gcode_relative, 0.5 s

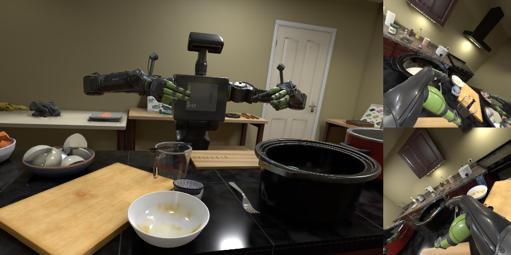R 482 -152 256, 20 94 -29, 98 -19 5, 88, tips 15 -5 124, 24 98 125, 6 98 125, -10 40 66, -21 39 59. L 483 138 260, 20 -93 -30, -98 -19 -5, 96, tips 15 12 123, 23 -101 126, 6 -106 125, -9 -40 66, -21 -39 60. Base. Camera 1285 -284 325, -96 19 -22, 17 98 8

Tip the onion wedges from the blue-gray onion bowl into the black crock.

T1 G91 G1 X2.6 Y8.3 Z-0.2 A-0.3 B0.0 C0.0 S88.2
T2 G91 G1 X3.1 Y8.4 Z-2.1 A-0.3 B0.0 C0.0 S96.0
M100 (base) 4.3 -11.5 -3.8
